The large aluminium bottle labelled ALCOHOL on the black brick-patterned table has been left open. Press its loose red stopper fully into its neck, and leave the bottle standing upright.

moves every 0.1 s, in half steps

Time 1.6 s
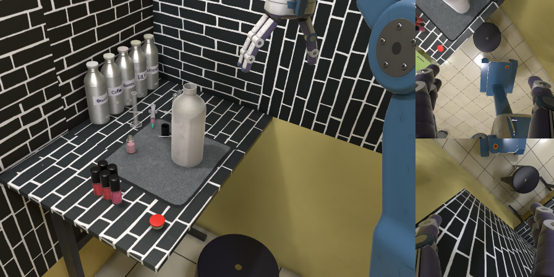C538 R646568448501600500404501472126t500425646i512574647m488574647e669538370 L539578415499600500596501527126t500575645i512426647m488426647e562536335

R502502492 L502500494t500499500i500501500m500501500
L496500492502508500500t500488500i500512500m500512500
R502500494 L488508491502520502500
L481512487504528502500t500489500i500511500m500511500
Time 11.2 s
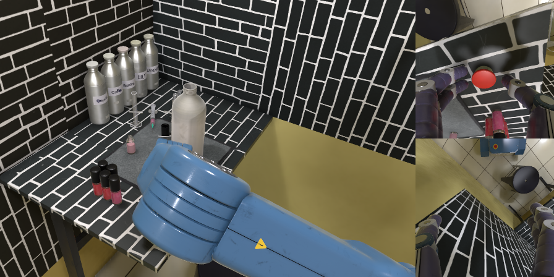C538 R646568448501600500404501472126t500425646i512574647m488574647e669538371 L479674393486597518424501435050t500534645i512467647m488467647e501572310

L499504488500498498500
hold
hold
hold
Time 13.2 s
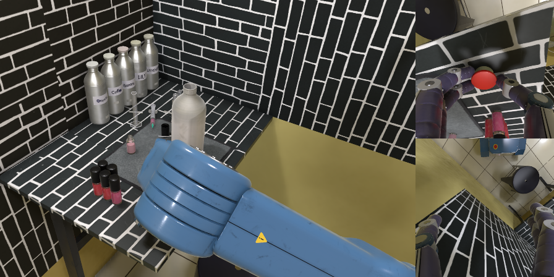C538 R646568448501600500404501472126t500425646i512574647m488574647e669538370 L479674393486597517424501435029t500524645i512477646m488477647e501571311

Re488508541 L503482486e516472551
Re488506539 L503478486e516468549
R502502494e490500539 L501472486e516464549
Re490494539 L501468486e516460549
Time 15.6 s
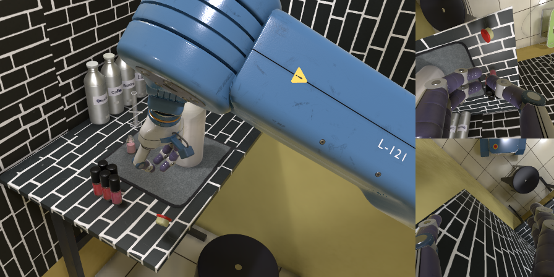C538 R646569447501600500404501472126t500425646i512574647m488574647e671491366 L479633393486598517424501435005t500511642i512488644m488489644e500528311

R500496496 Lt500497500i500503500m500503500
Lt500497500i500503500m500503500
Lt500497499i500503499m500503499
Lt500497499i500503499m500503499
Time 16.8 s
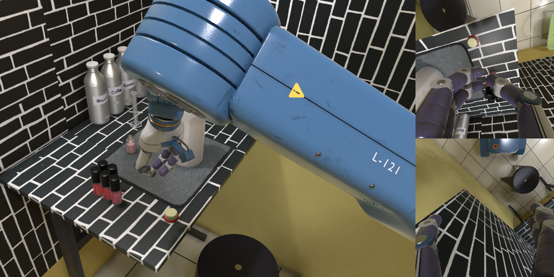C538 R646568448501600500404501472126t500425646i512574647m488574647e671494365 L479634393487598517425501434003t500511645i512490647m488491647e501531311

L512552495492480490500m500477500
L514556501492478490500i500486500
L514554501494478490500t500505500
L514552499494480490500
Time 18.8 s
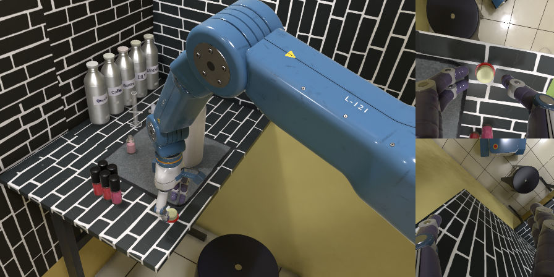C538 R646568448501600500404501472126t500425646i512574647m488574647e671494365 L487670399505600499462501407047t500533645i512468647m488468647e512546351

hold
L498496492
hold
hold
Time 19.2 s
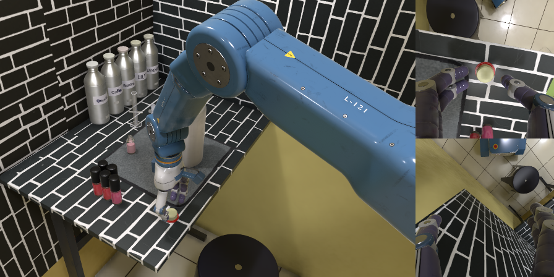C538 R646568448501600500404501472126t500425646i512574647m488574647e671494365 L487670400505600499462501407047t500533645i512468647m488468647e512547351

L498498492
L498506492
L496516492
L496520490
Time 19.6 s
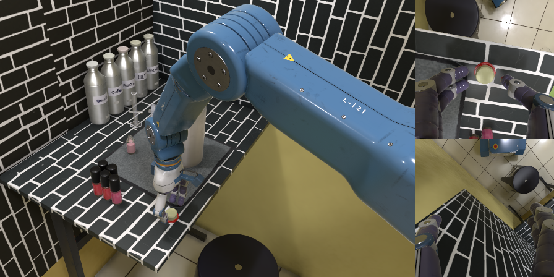C538 R646568448501600500404501472126t500425646i512574647m488574647e671494365 L486673400505600499462501407047t500533645i512468647m488468647e512548352

L496518490
L498514492
L500508492
L500504492
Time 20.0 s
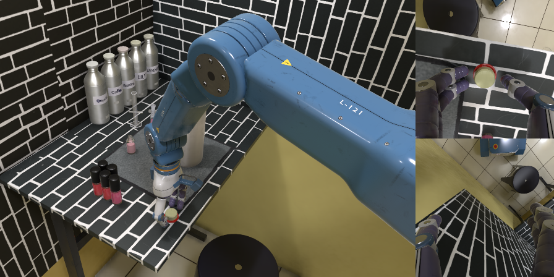C538 R646568448501600500404501472126t500425646i512574647m488574647e671494365 L486676400505600500462501407047t500533645i512468647m488469646e513551354

hold
Lm500499500
L498500490
Lm500498501
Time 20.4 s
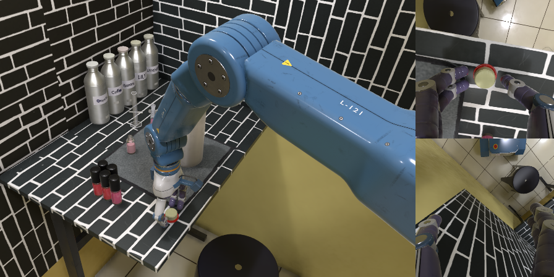C538 R646568448501600500404501472126t500425646i512574647m488574647e671494365 L486676400505600500462502407047t500533645i512468647m488469646e513552354

Lm500498501
Lt500495500i500505500m500504501
hold
Li500505500
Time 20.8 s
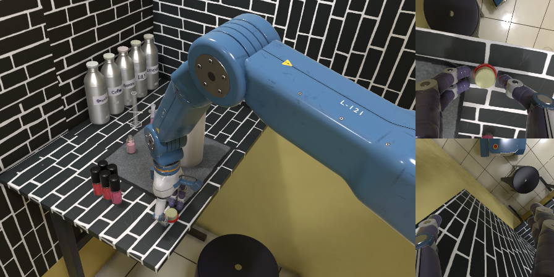C538 R646568448501600500404501472126t500425646i512574647m488574647e671494365 L486676400505600500462502407041t500529645i512472647m488470647e512551353

Lt500495500i500505500m500505500
Lt500495500i500505500m500505500
Li500505500m500505500
Lt500495500i500505500m500505500
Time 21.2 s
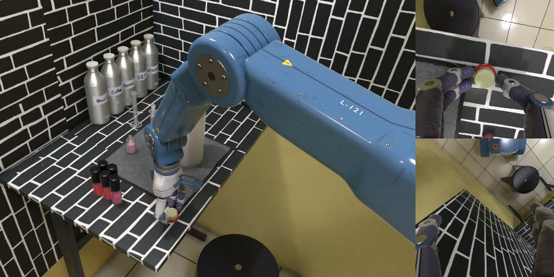C538 R646568448501600500404501472126t500425646i512574647m488574647e671494365 L486676400505600500462502408032t500524645i512477647m488473646e512551353

Lt500495500i500505500m500505500
Lt500501500i500501500
Lt500499500i500502500m500501500
Lt500495499i500505499m500503500
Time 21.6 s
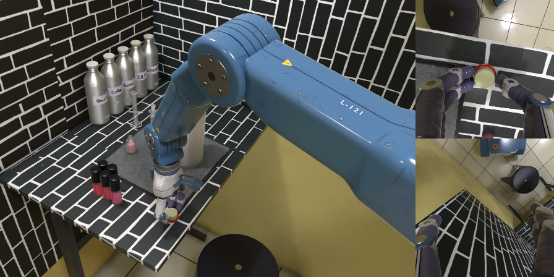C538 R646568448501600500404501472126t500425646i512574647m488574647e671494365 L486676400505600500462502407029t500523646i512478647m488475646e513551354

Lt500493498i500506498m500504499
hold
Lt500494498
hold
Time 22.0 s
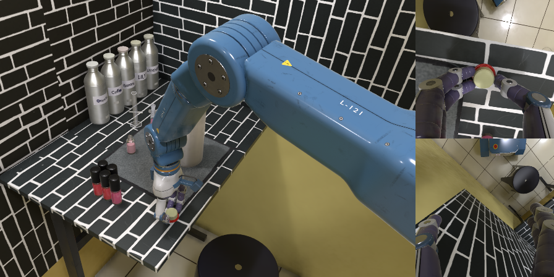C538 R646568448501600500404501472126t500425646i512574647m488574647e671494365 L486676400505600500462502407025t500521645i512478647m488479646e513552354

hold
hold
hold
L498494490498498502500
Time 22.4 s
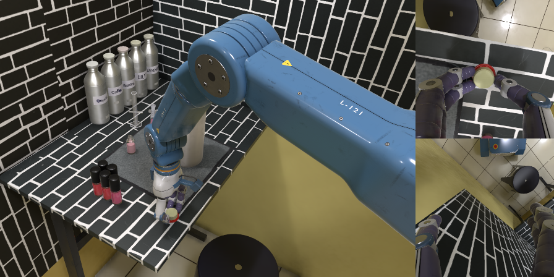C538 R646568448501600500404501472126t500425646i512574647m488574647e671494365 L486676400505600500462502407025t500521645i512478646m488479646e513552354

L498490490500498504500
L498488490500498506500
L498488490500498506500
L496488490502498510500t500495499i500507499m500501500
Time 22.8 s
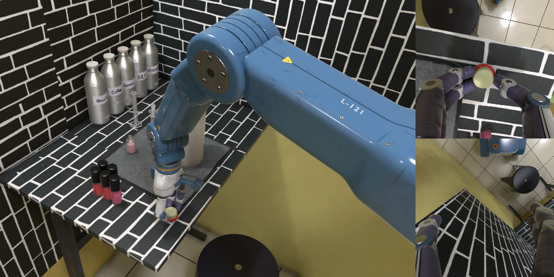C538 R646568448501600500404501472126t500425646i512574647m488574647e671494365 L485675399502600500463501407024t500520645i512478646m488479646e512550353

L496490490505498514500
L495492488505498516500
L495492488505500516500
L493494486505500518500t500494498i500508498m500502500
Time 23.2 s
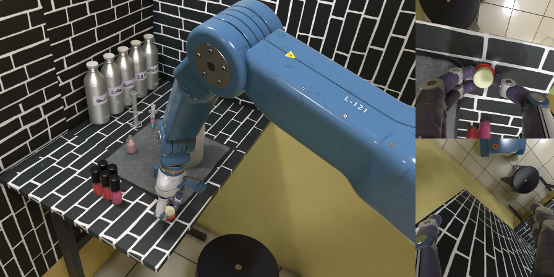C538 R646568448501600500404501472126t500425646i512574647m488574647e671494365 L484674399492600505463501407024t500520645i512478647m488480646e512547351

L495494486505498518500
L495492486505498516500
L497492486505498516500
L497494484503498518500
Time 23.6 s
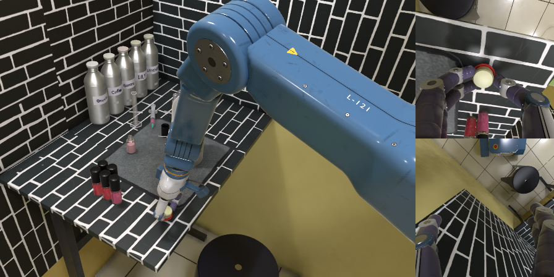C538 R646568448501600500404501472126t500425646i512574647m488574647e671494365 L482673399481598508464501407023t500520645i512479647m488480646e512545351

L499496484505498518500
L499496484505500518500
L501496484505500516500
L501496486505498516500
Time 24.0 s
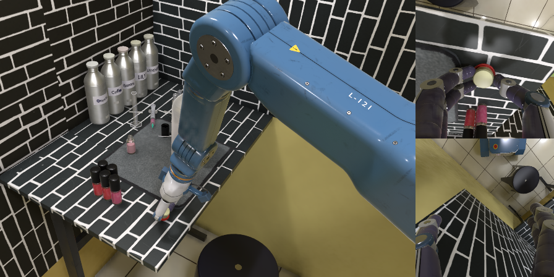C538 R646568448501600500404501472126t500425646i512574647m488574647e671494365 L481673399470595512464500407023t500520645i512479647m488480646e513544351

L499498486507498518500
L497498484505498518500
L497498486505500518500
L497498486505500518500
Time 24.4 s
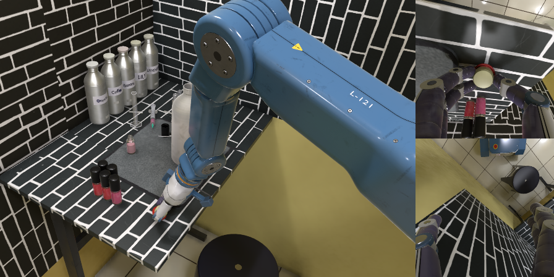C538 R646568448501600500404501472126t500425646i512574647m488574647e671494365 L480672398459590515464500407023t500520645i512479647m488480646e514544352

L495498488507498518500
L496498490509498520500
L496498492509500524500
L498500492509500526500
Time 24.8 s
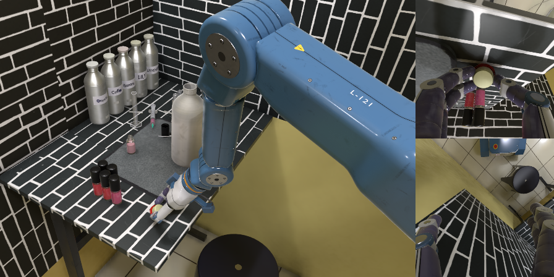C538 R646568448501600500404501472126t500425646i512574647m488574647e671494365 L479671399446582521465501406023t500520645i512479647m488480646e516545355

L498498492509500526500
L496500492509498526500
L494498492509498526500
L496500492507500526500
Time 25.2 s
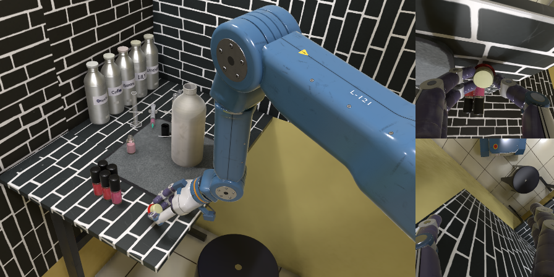C538 R646568448501600500404501472126t500425646i512574647m488574647e671494365 L478671398434571525466501406023t500520645i512479647m488480646e520550361

L496500492507500526500
L494502492509500526500
L494500492509500526500
L496500492509498526500
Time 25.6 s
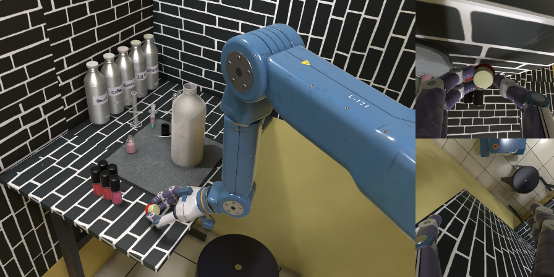C538 R646568448501600500404501472126t500425646i512574647m488574647e671494365 L476671398422555529465500406023t500520645i512479647m488480646e524557366

L498500494509498526500
L502502494509500526500i500509497
L502502494507500526500
L500504494507498526500
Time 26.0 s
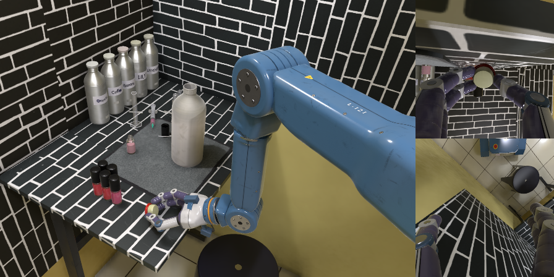C538 R646568448501600500404501472126t500425646i512574647m488574647e671494365 L476671398413538532466500406023t500520645i512479647m488480646e529566370

L500504496509498526500
L500504494509500526500
L500502494507500524500
L500500496505500516500
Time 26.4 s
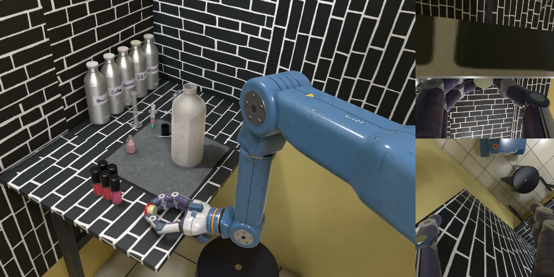C538 R646568448501600500404501472126t500425646i512574647m488574647e671494365 L476672398408522533466500406023t500520645i512479647m488481646e534577372

hold
L500498496
hold
hold
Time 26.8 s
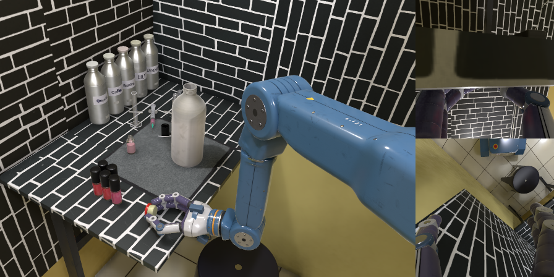C538 R646568448501600500404501472126t500425646i512574647m488574647e671494365 L476672398408520533466500406023t500520645i512479647m488481646e535579372

hold
hold
L502498494
hold
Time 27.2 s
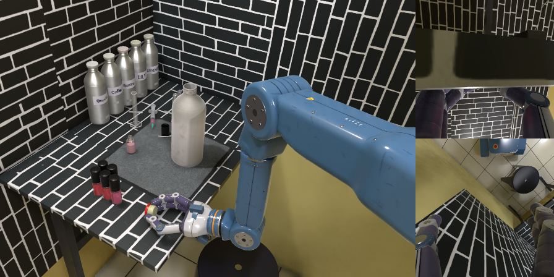C538 R646568448501600500404501472126t500425646i512574647m488574647e671494365 L476672397408520533466500406023t500520645i512479647m488481646e535579372

hold
hold
L500500496
L500504496
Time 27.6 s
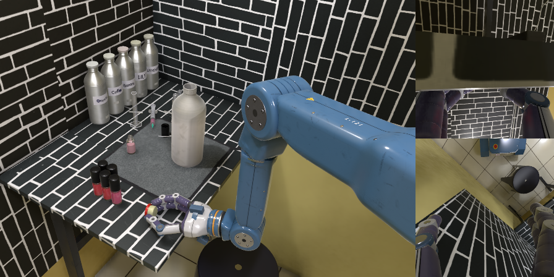C538 R646568448501600500404501472126t500425646i512574647m488574647e671494365 L476672397408520533466500406023t500520645i512479647m488481646e535579372

L500504496
L500502496
L500502496
hold
